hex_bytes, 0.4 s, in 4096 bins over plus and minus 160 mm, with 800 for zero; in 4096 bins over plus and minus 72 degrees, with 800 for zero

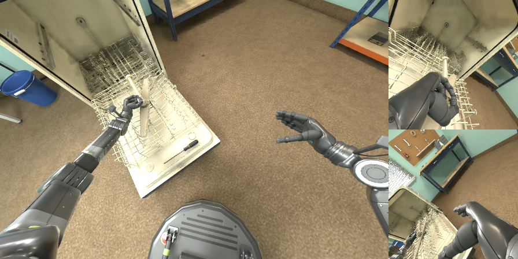R 248 426 191, -93 24 28, 32 15 94, 96, tips 15 -12 123, 21 106 124, 4 106 125, -13 107 122, -28 104 102. L -373 580 480, 70 24 67, 70 -7 -71, 0, tips 18 -38 106, 19 -52 108, 7 -44 65, -10 -42 57, -22 -41 52. Camera 800, -10 91 41, 99 11 0

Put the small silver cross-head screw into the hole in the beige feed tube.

8008008008008008000008008008008008008008008008008008008008008008007AD7B9851800800800FFF800800800800800800800800800800800800800800800
